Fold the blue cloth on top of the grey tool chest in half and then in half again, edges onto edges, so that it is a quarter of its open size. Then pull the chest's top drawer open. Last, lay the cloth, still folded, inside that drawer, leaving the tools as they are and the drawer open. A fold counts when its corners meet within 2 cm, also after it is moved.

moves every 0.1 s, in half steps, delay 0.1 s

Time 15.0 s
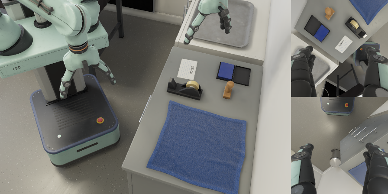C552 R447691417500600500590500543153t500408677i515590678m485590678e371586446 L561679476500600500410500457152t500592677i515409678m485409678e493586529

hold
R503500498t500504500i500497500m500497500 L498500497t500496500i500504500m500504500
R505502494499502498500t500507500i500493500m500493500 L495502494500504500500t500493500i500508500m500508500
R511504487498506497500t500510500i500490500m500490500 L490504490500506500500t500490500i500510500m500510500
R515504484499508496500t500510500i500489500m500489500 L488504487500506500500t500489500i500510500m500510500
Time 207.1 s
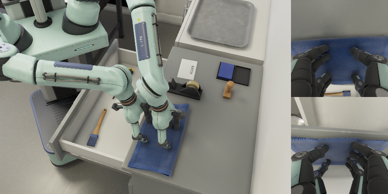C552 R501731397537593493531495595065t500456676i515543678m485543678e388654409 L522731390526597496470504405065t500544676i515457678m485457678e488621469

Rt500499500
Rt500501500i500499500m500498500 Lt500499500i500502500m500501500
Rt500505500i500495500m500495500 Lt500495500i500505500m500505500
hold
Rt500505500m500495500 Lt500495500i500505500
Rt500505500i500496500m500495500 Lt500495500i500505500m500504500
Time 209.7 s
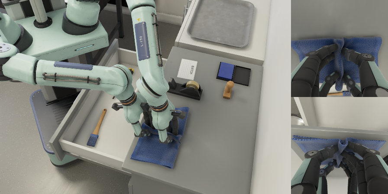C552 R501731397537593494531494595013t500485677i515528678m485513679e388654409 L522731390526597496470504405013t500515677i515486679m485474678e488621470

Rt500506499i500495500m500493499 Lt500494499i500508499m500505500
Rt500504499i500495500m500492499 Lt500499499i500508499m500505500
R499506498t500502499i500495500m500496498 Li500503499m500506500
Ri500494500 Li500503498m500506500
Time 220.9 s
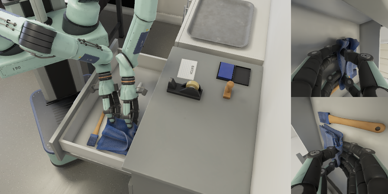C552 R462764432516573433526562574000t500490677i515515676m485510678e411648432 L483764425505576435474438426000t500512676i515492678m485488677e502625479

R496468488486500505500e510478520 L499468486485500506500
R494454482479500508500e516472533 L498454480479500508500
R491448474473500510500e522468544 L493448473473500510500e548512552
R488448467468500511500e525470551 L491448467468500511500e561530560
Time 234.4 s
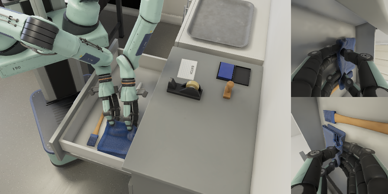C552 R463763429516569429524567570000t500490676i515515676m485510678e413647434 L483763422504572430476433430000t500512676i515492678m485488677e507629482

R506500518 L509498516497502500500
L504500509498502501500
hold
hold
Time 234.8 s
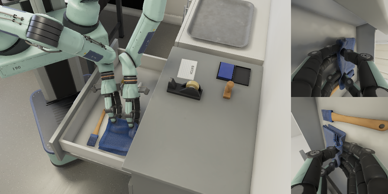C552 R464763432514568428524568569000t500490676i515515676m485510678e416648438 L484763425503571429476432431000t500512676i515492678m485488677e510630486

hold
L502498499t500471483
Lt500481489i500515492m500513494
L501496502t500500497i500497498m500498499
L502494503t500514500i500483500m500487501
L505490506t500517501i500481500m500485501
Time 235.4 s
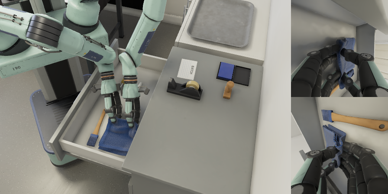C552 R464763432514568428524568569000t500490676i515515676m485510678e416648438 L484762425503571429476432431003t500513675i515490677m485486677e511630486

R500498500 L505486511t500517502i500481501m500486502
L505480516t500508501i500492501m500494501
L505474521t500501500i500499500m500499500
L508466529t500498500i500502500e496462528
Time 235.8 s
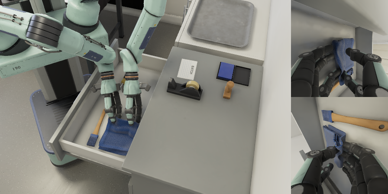C552 R464763432514568428524568569000t500490676i515515676m485510678e416647438 L485759428503571429476432431036t500530677i515471678m485472678e511627489

L512460533
L511454536m500501500
L512450533500504500500
L505438511503516498500
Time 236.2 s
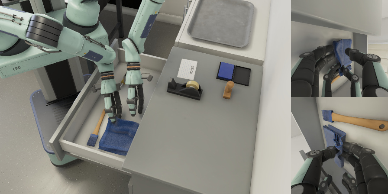C552 R464763432514568428524568569000t500490676i515515676m485510678e416647438 L488750435502571429476432431033t500528676i515473678m485473678e511618497

L497430485506530495500
L492438471510534493500
L492452471511534495500
L490462470509534496500
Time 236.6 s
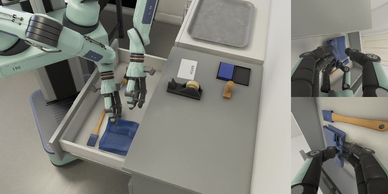C552 R464763432514568428524568569000t500490676i515515676m485510678e416648438 L487737433491574434460436434032t500528676i515473678m485473678e505603507

L493466470506532495500
L493474473506528495500
L492486476506524495500
L491492474505522496500
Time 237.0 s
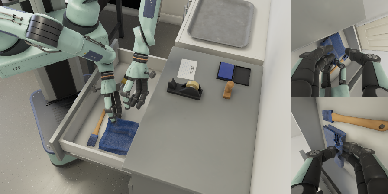C552 R464763432514568428524568569000t500490676i515515676m485510678e416647438 L485731427481578441443442441032t500528676i515473678m485473678e506601515

L491492474505522496500e559560537
L492492476505522496500e552558527
L491490474505524496500e538552512
L487488465508530497500e530554490
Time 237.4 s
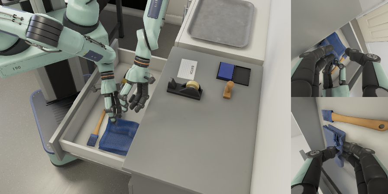C552 R464763432514568428524568569000t500490676i515515676m485510678e416647438 L483729422474581448433446449032t500528676i515473678m485473678e517611521

L484486457511538495500e526556474
L480486452510542493500
L472494451511550492500
L460506452515560489500
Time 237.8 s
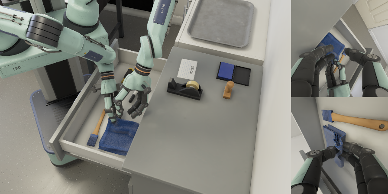C552 R464763432514568428524568569000t500490676i515515676m485510678e416647438 L480727413465586463418453467032t500528676i515473678m485473678e522622516

L448524456518566487500
L439542463518568487500e461554375
L433558479516564488500e454552385
L434570498515558489500e450546400
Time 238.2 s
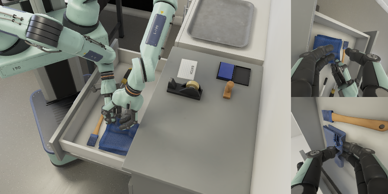C552 R464763432514568428524568569000t500490676i515515676m485510678e416647438 L468733405461592492408462505032t500528676i515473678m485473678e517634493

L445570516511544492500e461538429
L457564526508528494500e478530459
L473550527504516495500e490522480
L481534521502510496500
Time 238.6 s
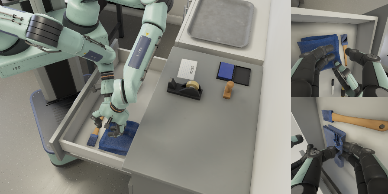C552 R464763432514568428524568569000t500490676i515515676m485510678e416647438 L457747409466594510411465528032t500528676i515473678m485473678e509642478

L489518513502506499500
L496508505
hold
L500500500
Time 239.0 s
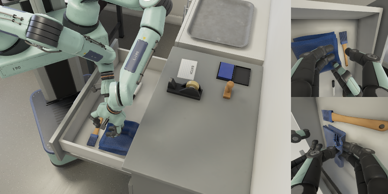C552 R464763432514568428524568569000t500490676i515515676m485510678e416647438 L456751411468594512411466531032t500528676i515473678m485473678e508645476

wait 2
Lt500499500i500500501
Lt500482500i500503504m500503503
Lt500462500i500501508m500508508
Lt500441491i500511509m500513510
Lt500438479i500513507m500509508
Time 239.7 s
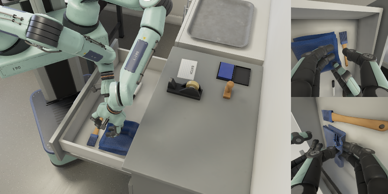C552 R464763432514568428524568569000t500490676i515515676m485510678e416647438 L456751411468594511411466531017t500513678i515474682m485475682e508645476

Lt500459482i500514503m500510503
Lt500475485m500509500
Lt500481487i500515498m500512499
Lt500488491i500518494m500516494
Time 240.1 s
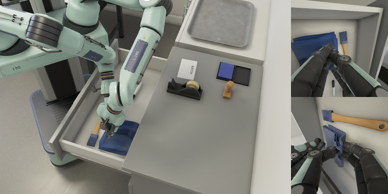C552 R464763432514568428524568569000t500490676i515515676m485510678e416647438 L456751411468594511411466531000t500477676i515472691m485472691e508645476

Lt500500496i500520479m500519479
Lt500514499i500520457m500520457
Lt500520500i500510447m500513449
Lt500520503i500507459m500507456
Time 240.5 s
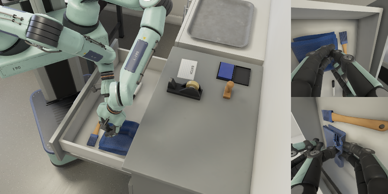C552 R464763432514568428524568569000t500490676i515515676m485510678e416647438 L456751411468594511411466531000t500478672i515478679m485478679e508645476

Lt500519508i500504473m500505469
Lt500519512i500504483m500504479
Lt500523515i500505486
Lt500525517i500504488m500505485
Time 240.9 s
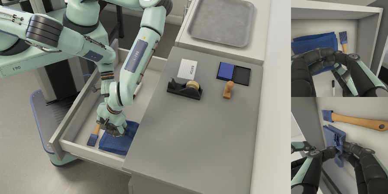C552 R464763432514568428524568569000t500490676i515515676m485510678e416647438 L456751411468594511411466531000t500472654i515476651m485476651e508645476

Lt500535522i500498503m500499500
Lt500565532i500475525m500476524
Lt500604531i500443532m500444532
Lt500615521i500430525m500426523
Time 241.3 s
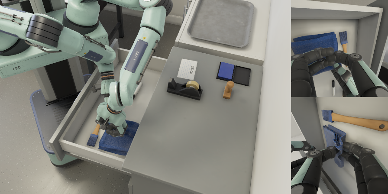C552 R464763432514568428524568569000t500490676i515515676m485510678e416647438 L456751411468594511411466531000t500478656i515479655m485479654e508645476

Lt500596505i500437510m500433509
Lt500541489i500473495
Lt500513494i500494497
Lt500504498i500491496m500501500
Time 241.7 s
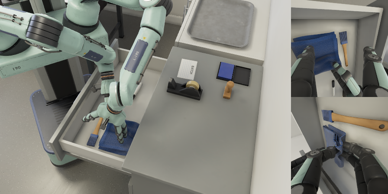C552 R464763432514568428524568569000t500490676i515515676m485510678e416647438 L456751411467594511411466531152t500590679i515412681m485406678e508645476

Lt500498500i500499498m500504501
L500498500498500497500t500493500i500503498m500507500
L501498502498500494500t500490500i500508499m500509500
L501500502497500492500t500490499i500509497m500510499
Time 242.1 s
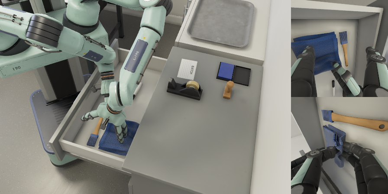C552 R464763432514568428524568569000t500490676i515515676m485510678e416647438 L456751411468594511411466531152t500591677i515411681m485410679e508644476

L503500500497500490500t500490499i500505497m500508499
L503498500496500488500t500492500i500505498m500509499
L503498500495500486500t500493500i500507499m500509499
L504500502494500485500t500493500i500510500m500511500
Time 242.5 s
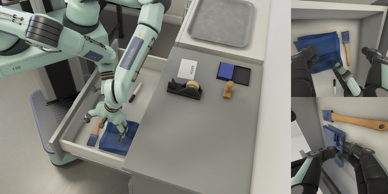C552 R464763432514568428524568569000t500490676i515515676m485510678e416647438 L456751411475596509409474532134t500579676i515421678m485422678e507640476

L506500501494500482500t500493500i500511500m500511500
L506500501495500479500t500493500i500512500m500511500
L504502502492500476500t500494500i500505500m500505500
L507504503491500477500t500493500i500505500m500504500
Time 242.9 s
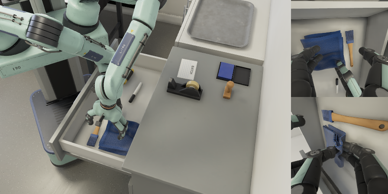C552 R464763432514568428524568569000t500490676i515515676m485510678e416647438 L458751412488599505406487533113t500570677i515434678m485436678e502634474

L507508503491500477500t500498500i500501500m500501500
L506512501492500476500t500495501i500509500m500509500
L504516502492500476500t500502500i500502500m500501500e465488476
L504518502494500477500t500498500
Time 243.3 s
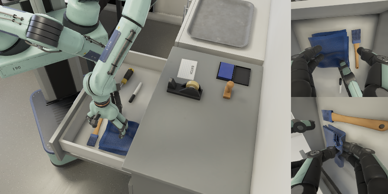C552 R464763432514568428524568569000t500490676i515515676m485510678e416647438 L460753412505600498406505533104t500565677i515438678m485440678e495628471

L504518502493500480500t500496500i500502500m500501500
L506518501494500482500t500497500i500499500m500498500
L503516500495500486500m500499500
L503512500496500488500
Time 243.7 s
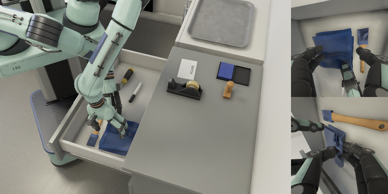C552 R464763432514568428524568569000t500490676i515515676m485510678e416647438 L461757412520598493408521532098t500562677i515441678m485442678e489627466

L503510500497500490500
L501508502497502492500
L501506502
L501502502499500498500
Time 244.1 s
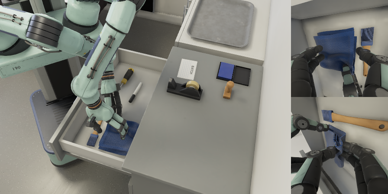C552 R464763432514568428524568569000t500490676i515515676m485510678e416647438 L462759412527596491410528532100t500562677i515440678m485440678e485628463

L500500500
hold
hold
L502510499
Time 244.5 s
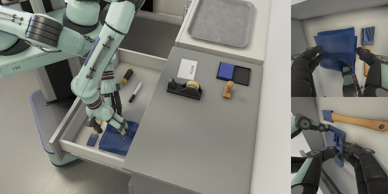C552 R464763432514568428524568569000t500490676i515515676m485510678e416647438 L462760412527596490410529532100t500562677i515440678m485440678e485628463

L502520499
L503524498
L504520499
L506514498
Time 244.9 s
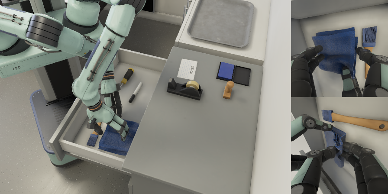C552 R464763432514568428524568569000t500490676i515515676m485510678e416647438 L462763412527596490410529532100t500562677i515440678m485440678e485630462

L508508497
L506508498
L504508499
L502506499
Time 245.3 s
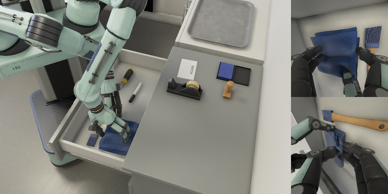C552 R464763432514568428524568569000t500490676i515515676m485510678e416647438 L464765411527596490410529532100t500562677i515440678m485440678e485632461

hold
hold
L500502500t500500499
R501500502 L500504500
R501500504497500500500
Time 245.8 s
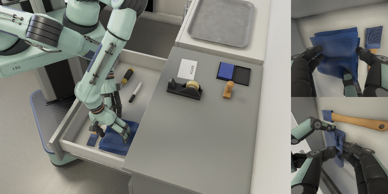C552 R464763432514568428524568569000t500490676i515515676m485510678e416647438 L464766411527596490410529532099t500562677i515440678m485440678e485633461

R503500508496500501500
R504500512494500502500
R504500512494500502500
R505500514494500502500 Lt500500501
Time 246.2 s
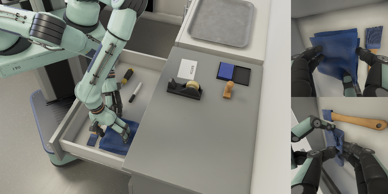C552 R464763433514566426524570567000t500490676i515515676m485510678e418648441 L464766411527596490410529532099t500562676i515440678m485440678e485633461

R505500514494502502500
R504500512
R503500510496500501500
R501500509
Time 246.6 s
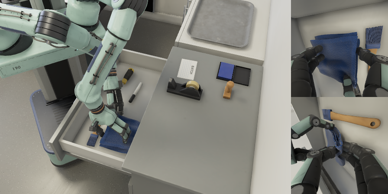C552 R465763436513563424523573564000t500490676i515515676m485510678e421649446 L464766411527596490410528532099t500562677i515440678m485440678e485633461

R502500506497500502500 Lt500501500
hold
hold
hold
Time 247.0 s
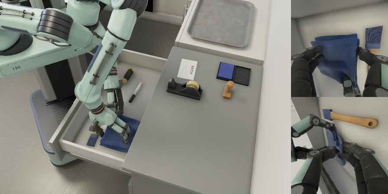C552 R465763437512562423522574563000t500490676i515515676m485510678e422649448 L464766411527596490410528532099t500562677i515440678m485440678e485633461

R501502502
R502506503497500500500e505510506
R502508506496500501500e507514510
R502508506496500501500 Lt500501500
R504506505
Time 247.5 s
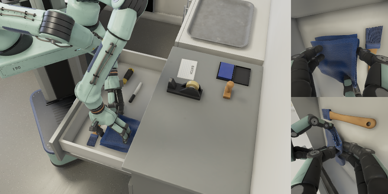C552 R466764438512561421522576562000t500490676i515515676m485510678e423651449 L464766411527596490410528532099t500562677i515440678m485440678e485633461

R502506503498500501500
R501502502498500501500
hold
hold
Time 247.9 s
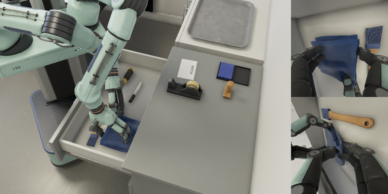C552 R466765438512560421521577561000t500490676i515515676m485510678e424653451 L464766411527596490410528532099t500562677i515440678m485440678e485633461

hold
R501498502t500527484i500483493m500477489
R501496504t500509493i500495497m500493495 Lt500502500
R503494508t500488499i500508501m500511499
R503494510t500481500i500513502m500518500
R505492514502500499500t500479501i500515502m500520501
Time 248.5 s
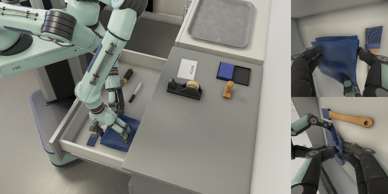C552 R466764439512560421521577561003t500488675i515516676m485511677e424652452 L464766411527596490410528532099t500562677i515440678m485440678e485633461

R505492516504500499500t500486501i500510501
R507492520506500498500t500496500i500504500m500505500
R509490523508500497500t500501500i500499500m500499500
R512488526510500497500i500499500m500498500
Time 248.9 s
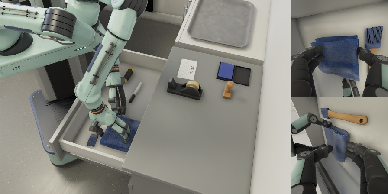C552 R468763442512562422522575563039t500468676i515529678m485530678e424651453 L464766411527596490410528532099t500562677i515440678m485440678e485633461

R512484526512500496500
R510476525515500494500
R510466520518500494500e476474463
R509456513518500494500e470472455
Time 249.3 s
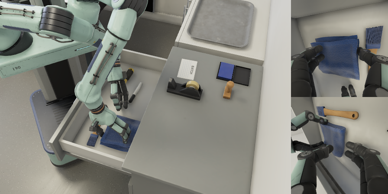C552 R470759448515568428524568569036t500470676i515528678m485528678e423647450 L464766411527596490410528532100t500562677i515440678m485440678e485633461

R507452507516500495500
R504468502509500496500
R501490502503500498500
R500500500
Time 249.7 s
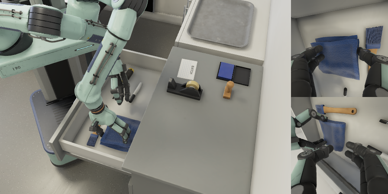C552 R472751450517575436527559576036t500470676i515528678m485528678e417641443 L464766411527596490410528532100t500562677i515440678m485440678e485633461

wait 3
Lt500501500
L500500500
L500494500
L497490502
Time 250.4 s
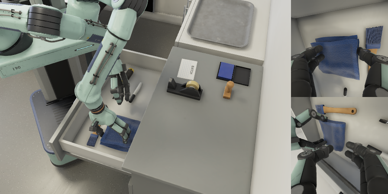C552 R472751450517575436527559576036t500470676i515528678m485528678e417641443 L464766411527596490410528532100t500562677i515440678m485440678e485633461

L494490505
L491488504t500499500
L490484503
L488478504
